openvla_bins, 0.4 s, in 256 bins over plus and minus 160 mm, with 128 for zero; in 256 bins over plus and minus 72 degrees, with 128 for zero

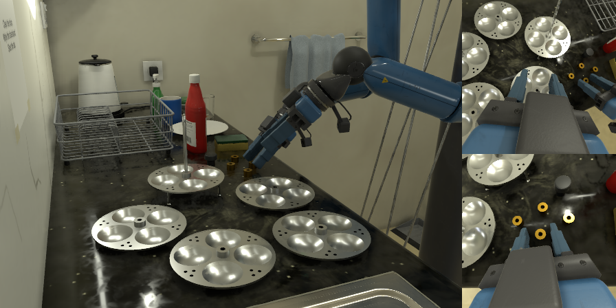R 60 14 1124, -64 76 -4, -41 -30 86, 46. L 83 -29 902, -70 65 31, 12 -32 94, 46. Base. Camera 403, 0 -95 -32

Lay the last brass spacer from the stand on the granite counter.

128 113 123 128 128 128 124 128 128 128 128 128 128 125 128 128 128
